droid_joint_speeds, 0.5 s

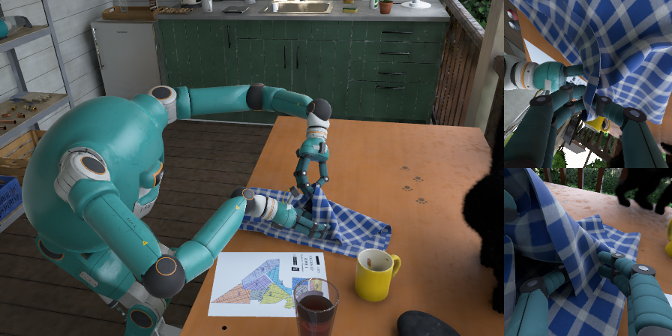R joints 84 49 -56 111 12 -63 148, 663 -38 31, 85 28 -44, 38 -91 14, 28, tips 0 -23 146, 12 22 146, -12 22 146. L joints 110 54 -61 75 -64 68 81, 626 21 106, 0 -68 -74, 77 47 -43, 0, tips 0 7 141, 12 -10 144, -12 -7 144. Torso joints 308. Camera 736 -1013 783, -22 83 -50, 97 24 -4

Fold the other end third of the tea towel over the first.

[-0.01, 0.00, 0.00, 0.02, -0.01, -0.02, 0.00, 0.92, 0.000, 0.031, -0.012, 0.000, -0.023, -0.007, 0.000, -0.023, -0.007, 0.00, 0.00, 0.00, 0.00, 0.00, 0.00, 0.00, 1.00, 0.000, 0.000, 0.000, 0.000, 0.000, 0.000, 0.000, 0.000, 0.000, 0.000]
